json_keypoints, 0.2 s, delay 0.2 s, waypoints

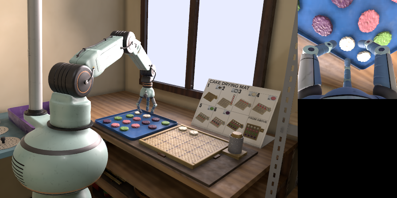R 599 244 860, -1 1 -100, -18 98 1, 60, tips 0 -38 147, 33 19 147, -32 19 147. Base. Camera -440 -858 1349, 67 70 -26, 73 -69 2
{"arm": {"points": [600.2, 242.8, 979.8, 606.5, 204.4, 859.6, 592.3, 282.7, 860.1], "thumb": [0.0, -38.1, 146.6], "index": [32.7, 18.9, 146.8], "middle": [-32.4, 19.0, 146.6]}, "base": [0.0, 0.0, 0.000]}

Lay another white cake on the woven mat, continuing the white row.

{"arm": {"points": [600.7, 242.3, 957.5, 606.7, 203.9, 837.2, 593.6, 282.4, 837.8], "thumb": [0.0, -38.5, 146.6], "index": [33.0, 19.0, 146.9], "middle": [-32.2, 18.9, 146.6]}, "base": [-0.7, -0.3, 0.000]}
